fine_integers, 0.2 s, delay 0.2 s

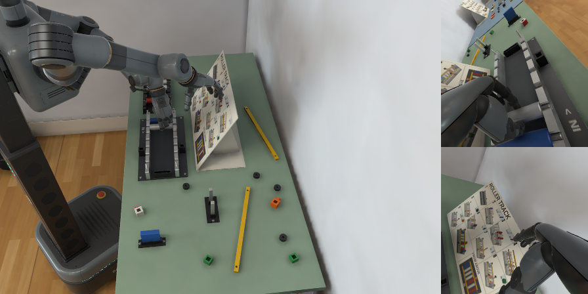R 409 -425 1091, 0 0 -100, 100 0 0, 96, tips 17 -13 122, 29 106 123, 6 107 125, -18 107 121. L 388 -194 824, 9 10 -99, 31 94 13, 9, tips 16 -29 123, 25 -63 124, 6 -45 63, -14 -43 56. Base. Camera -237 -1217 1932, 47 50 -72, 74 -68 1
40898,-42513,109133,22183,22208,19,9600,1684,-1271,12193,2906,10598,12349,560,10701,12461,-1797,10681,12108,38837,-19413,82439,4860,30270,1785,879,1635,-2850,12287,2493,-6255,12416,560,-4504,6328,-1360,-4320,5616,0,0,0

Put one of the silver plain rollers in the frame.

40906,-42511,109122,22193,22205,23,9600,1682,-1267,12195,2905,10593,12350,560,10697,12462,-1797,10676,12109,38873,-19409,82367,4842,30270,1789,1082,1625,-2727,12303,2495,-6380,12433,560,-4454,6351,-1340,-4330,5618,2,0,-1
